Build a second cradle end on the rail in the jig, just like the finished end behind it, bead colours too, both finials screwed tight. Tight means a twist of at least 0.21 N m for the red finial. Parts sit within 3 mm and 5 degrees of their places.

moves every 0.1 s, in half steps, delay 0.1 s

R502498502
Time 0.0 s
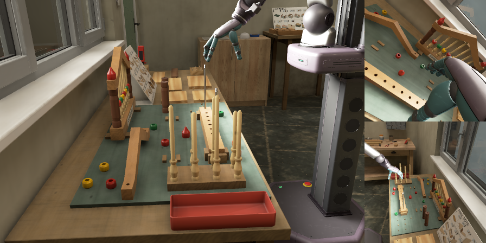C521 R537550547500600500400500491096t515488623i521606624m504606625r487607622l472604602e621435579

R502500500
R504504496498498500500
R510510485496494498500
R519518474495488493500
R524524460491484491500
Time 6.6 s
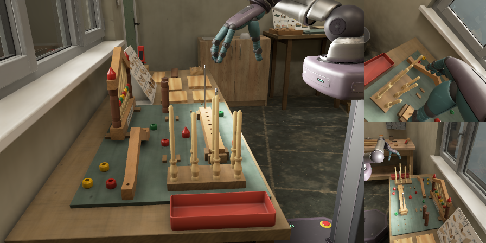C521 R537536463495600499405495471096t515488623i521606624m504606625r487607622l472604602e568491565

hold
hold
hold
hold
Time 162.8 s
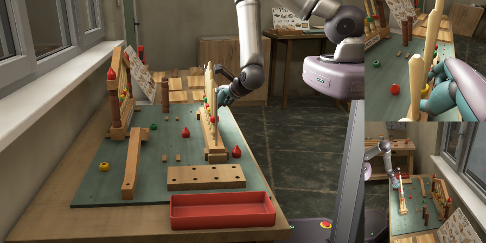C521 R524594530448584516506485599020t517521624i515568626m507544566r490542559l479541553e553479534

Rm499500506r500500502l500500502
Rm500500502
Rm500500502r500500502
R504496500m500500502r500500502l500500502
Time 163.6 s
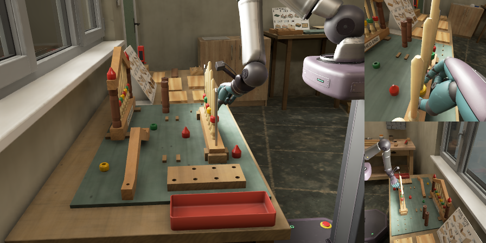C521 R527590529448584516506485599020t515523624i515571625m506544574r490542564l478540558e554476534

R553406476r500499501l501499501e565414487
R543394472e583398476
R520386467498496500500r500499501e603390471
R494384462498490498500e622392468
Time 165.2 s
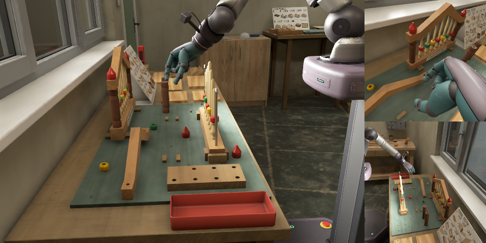C521 R487559504463589473443501582025t515519624i515575625m506544574r490540566l479539560e578454537

R381570478494458492500i500501500e415594524
R383574481494460492500e417600516
R385574479496460492500e420606508
R387576475496460492500e420618504
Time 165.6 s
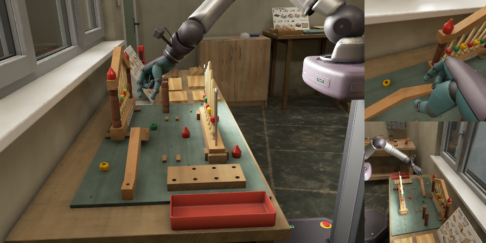C521 R469569500474589463426506567027t515518624i515576625m506544574r490540566l479539560e564469542

R393580469498462492500e422634500
R398586465498464492500e428654499
R404590461500466492500
R406594462500466492500
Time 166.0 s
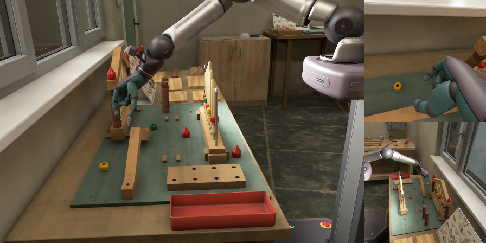C521 R450582495488590457413511548027t515518624i515576625m506544574r490540566l479539560e551491542

R420600454500468492500
R436606449500470492500
R464602452500478494500
R484586463500486496500
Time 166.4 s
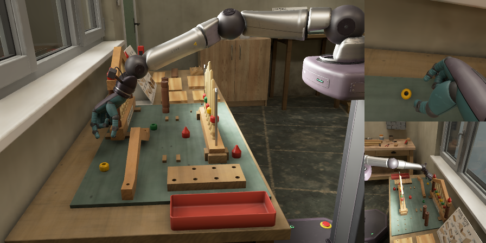C521 R434599487503590456405516528027t515518624i515576625m506544574r490540566l479539560e541519534

R499558480
hold
hold
R504502500500500500500
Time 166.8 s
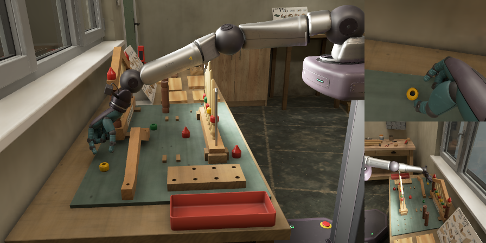C521 R433608483506590457404518524027t515518624i515576625m506544574r490540566l479539560e539531525

hold
hold
R504516492
R507532488500498502500
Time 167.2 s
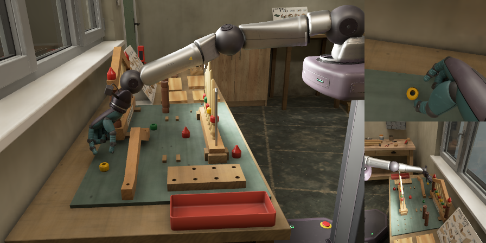C521 R433609483506590457404518524027t515518624i515576625m506544574r490540566l479539560e539531525

R509544482
R507544482
R505538480
R503532484
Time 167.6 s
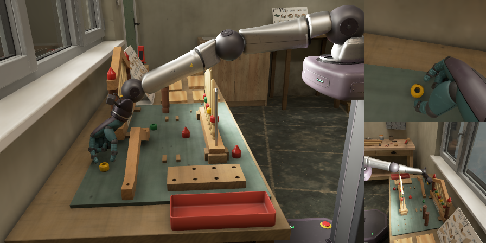C521 R434616480506590457404517523027t515518624i515576625m506544574r490540566l479539560e539535523

R502520490
hold
hold
Rt500505500i500496500
hold
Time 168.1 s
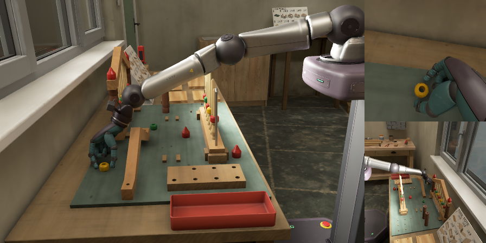C521 R434619478505590457404517523027t515518624i515575625m506544574r490540566l479539560e539539520

Rt500505500
Rt500504500i500496500
Rt500504500
Rt500504500i500496500
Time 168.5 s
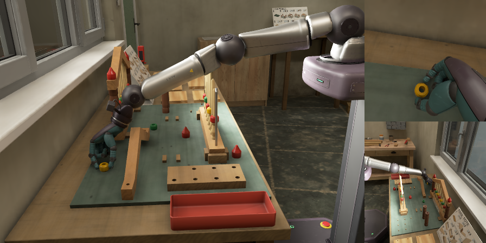C521 R434619478505590457404517523020t515523624i515572625m506544574r490540566l479539560e539539520

Rt500504500i500497500
Rt500504500i500496500
Rt500504500
Rt500500499i500501500
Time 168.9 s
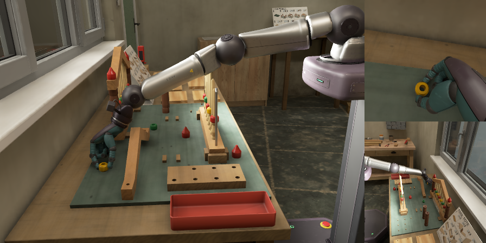C521 R434620478505590457404517523014t515528625i516568625m506544574r490540566l479539560e539539520

Rt500505499i500496499
Rt501509497i501491498m500500497r500500497l500500498
Rt501513497i501488497l501500497
Rm500500497r500500497
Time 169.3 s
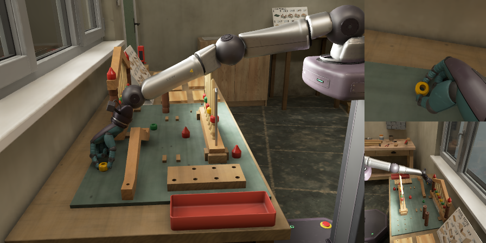C521 R434620478506590457404517523011t515529624i516567625m506544572r490540564l479539558e539539520

Rt500507498i500492498m500500497r500500497l501501497
Rt500503499i500496499m500500497
Rm500500497r500500497l500500498
R502490500m500500497r500501498l500500498
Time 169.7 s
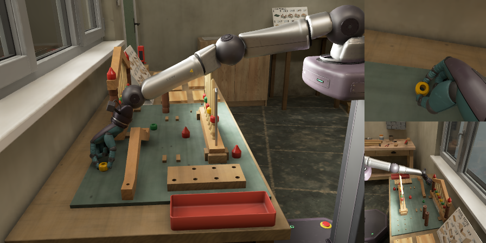C521 R434620478506590457404517523012t515529624i515567625m506544569r490540561l479540555e539539520

R500480500
R500472498r499501499l500501499
R502470500r499501499
R502466500
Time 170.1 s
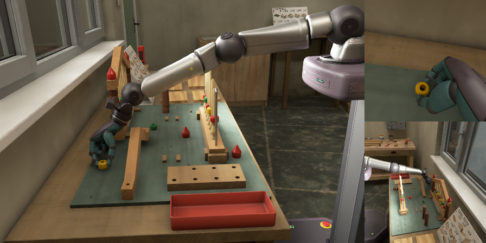C521 R434618478506590457404517523012t515529624i515567625m506544566r490541559l479540553e539537520

R502464500
R502470500
hold
hold
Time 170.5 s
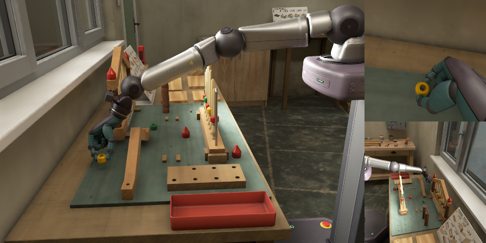C521 R434612478506590457404517523012t515529624i515567625m506544566r490542559l479540553e538533522

hold
R508464504
R515430513500502500500
R533396530500506500500
R550390546500512500500e528380581
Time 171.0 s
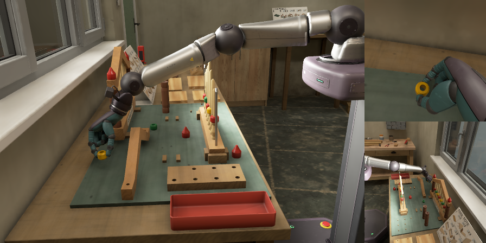C521 R434607479505590457404517523012t515529624i515567625m506544566r490542559l479540553e539529526

R569396561500520500500t500505499i501495499
R581406572500528500500t500507499i501494499m500500499
R588418578500532500500t500508498i501492498m500501498r500501499l500501499
R590424582500536500500t500509498i501491498r500501498
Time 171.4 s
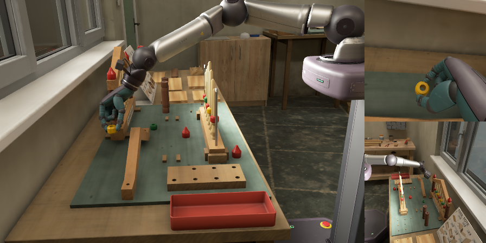C521 R444589488500590456407516533012t515529624i515567625m506544566r490542559l479540553e545506540

R592430584500538500500t501510498i501489498m500501498l500501498
R592432586500540500500t501511497i501488497r500501498
R594436584500540500500i502488497
R596438585500542500500t501512497i502487497m500500499
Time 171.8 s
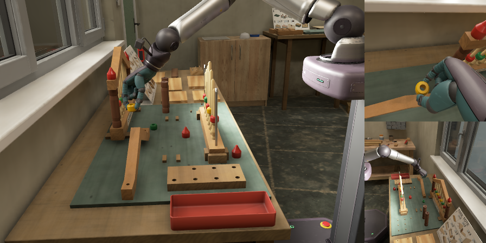C521 R459577502490590458417515553012t514530624i515567625m506545564r490543557l478542551e558483547

R598442587500544500500
R598440589500546500500
R596440589502548500500
R594440586502548500500
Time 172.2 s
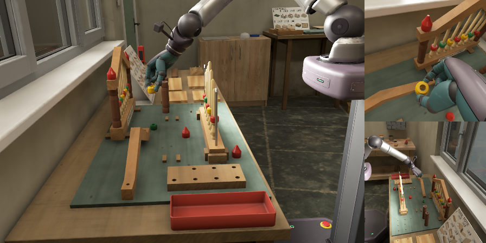C521 R475566518478590462433515573011t514529624i515567625m506545563r490543556l478542551e573464547

R590444580502548500500
R589450576500548500500
R585458572500548500500
R585462570500550498500
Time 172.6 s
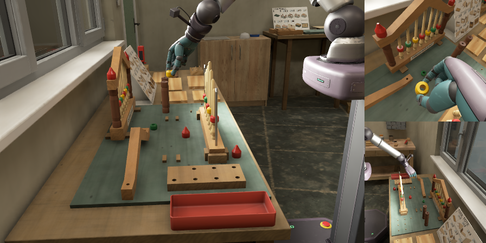C521 R491557532468590470457514589011t514529624i515566625m506545563r490543556l478542551e587451542

R583464564502550498500
R583464556502548500500
R584470548502548500500
R584474542502548500500
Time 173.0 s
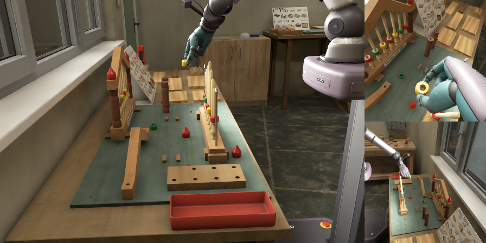C521 R505550544461590481484514598011t514529624i515566625m506545563r490543556l478542551e598444535

R581484534502548498500
R575492526502546500500
R561506517502536500500
R546516508500524500500
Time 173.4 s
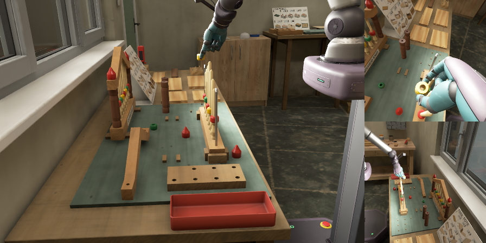C521 R518547551457590494513513598011t514529624i515566625m506545563r490543556l478542551e605439528

R526516503500512498500t502510498i502490497
Rt501506499i501494498
Rt501505499i501495499m500500501r500500501l500500501
Rm500499502r500499502l501499501
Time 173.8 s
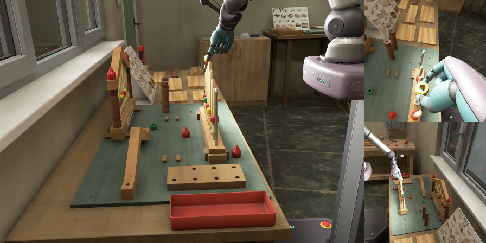C521 R524549553457590499524512596012t515529624i515566625m506545563r490543556l478542551e605439527

Rm500499503l501499502
R502500500
R502508502
R502516502
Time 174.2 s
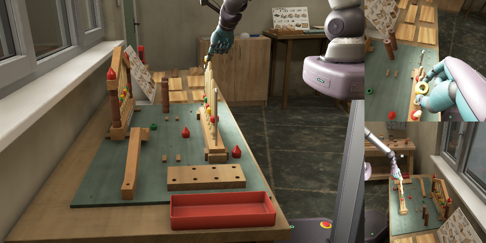C521 R524550552457590499524512596012t515529624i516567625m506544565r490542558l479541553e605439527

R502526502
R502534502
R502548500
R502562498e454530542
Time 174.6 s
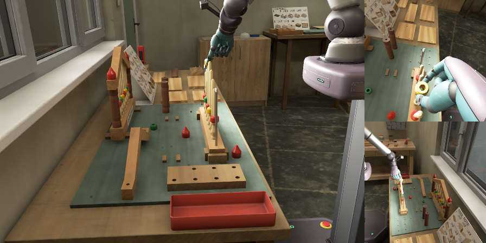C521 R524553553457590499524512596012t515529624i516567625m506544566r490542558l479541553e602440529

R500578498
R500586498
R500590498
R504590498
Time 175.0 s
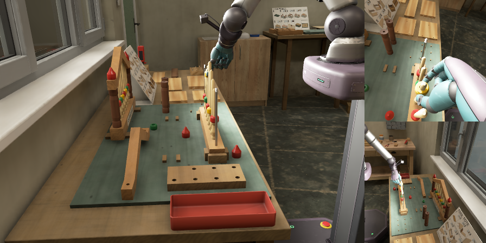C521 R524566553457590499524512596012t515529624i516567625m506544566r490542558l479541553e593446537

R504594500
R502594500e430572545
R502590500e436572543
R502578500
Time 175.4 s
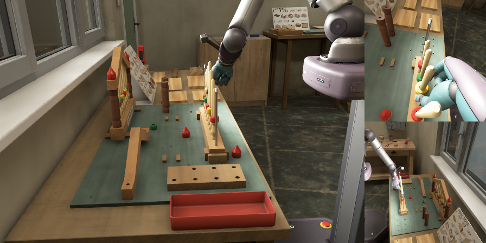C521 R524582553457590499524512596012t515529624i516567625m506544566r490542558l479541553e580457544

R504550500
hold
hold
hold
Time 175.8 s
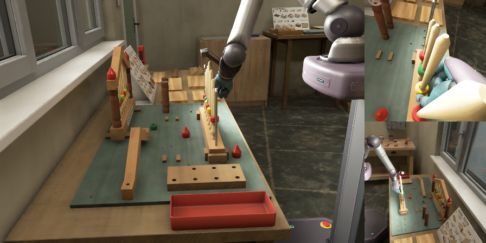C521 R524593553457590499524512596012t515529624i516567625m506544566r490542558l479541553e573465549

R502500500
Rt501504499i500495499
Rt500501500i500498500
Rt500499500i500501500
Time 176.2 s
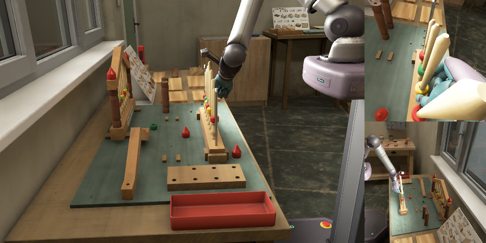C521 R524593553457590499524512596012t515529624i515567625m506544566r490542558l479541553e573465549

Rt500497500i500503500
Rt500496500i500504500
Rt500497500
Rt500497500i500501500m500500502r500500502l500500502
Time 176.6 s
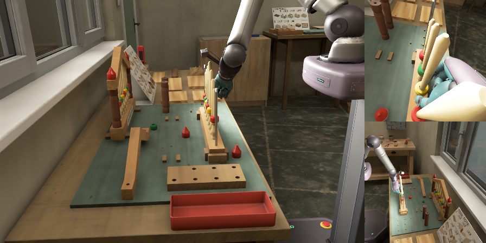C521 R524593553457590499524512596016t515526624i515570626m506544566r490542558l479541553e573466549

Rm500499504
hold
Rr500499501l500499501
R504496500r500499501
R512484499
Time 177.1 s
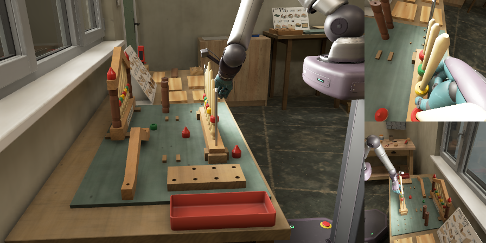C521 R524593553457590499524512596019t515523624i515571626m506543569r490542560l478540555e573466549

R522466499m500500501r500500502l501500501
R538444500m500500503l501499502
R550424502m500500504r500500502l501499503
R556402505m500500502r500500502l500500502
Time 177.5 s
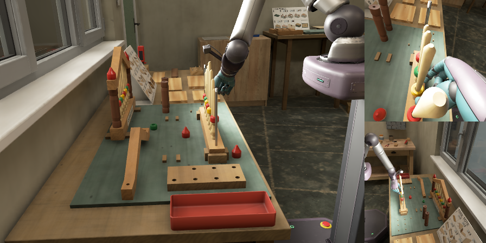C521 R526590553457590499524512596019t515523624i515571626m506543570r490541562l479540556e577461547

R552384504500502500500m500501502r500500502l500500502e616402427
R532370505502504502500r500500502e620408409
R508366506502506502500e611424405
R469376511504506502500r500499501e578452424
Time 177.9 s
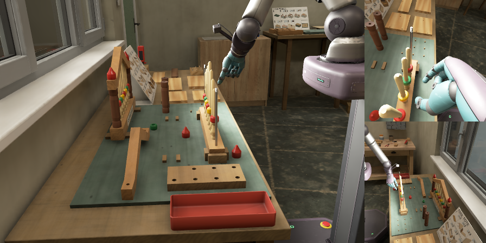C521 R536570554457590500525512596019t515523624i515571626m506544574r490541565l479539559e595444536

R435394513504508500500t500498500i499501500r500499501
R403430522506510500500
R383466525506512502500t500497500i500502500
R377508526506512502500
